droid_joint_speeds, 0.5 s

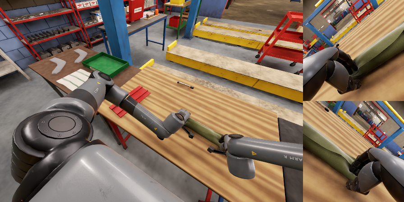R joints 90 58 -121 121 -162 61 -56, 481 -170 20, 18 -1 -98, 98 -8 18, 23, tips 17 27 124, 25 66 125, 6 66 125, -14 66 121. L joints 56 52 -97 116 0 -66 106, 510 55 20, 18 -2 -98, -98 9 -18, 23, tips 17 -27 123, 25 -67 125, 6 -66 124, -13 -40 67. Torso joints 751. Base. Camera 114 41 622, 56 34 -76, 52 -85 0

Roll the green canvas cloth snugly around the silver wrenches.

[0.44, -0.60, -0.57, -0.03, -0.09, 0.16, 0.81, 0.93, 0.000, 0.011, 0.000, -0.001, -0.015, 0.000, 0.000, -0.015, 0.000, 0.001, -0.016, 0.000, -0.07, -0.03, -0.01, -0.08, -0.29, -0.03, 0.11, 0.93, 0.000, -0.011, 0.000, -0.001, 0.015, 0.000, 0.000, 0.015, 0.000, 0.000, 0.000, 0.000, 0.000, 0.000, 0.000, 0.000]
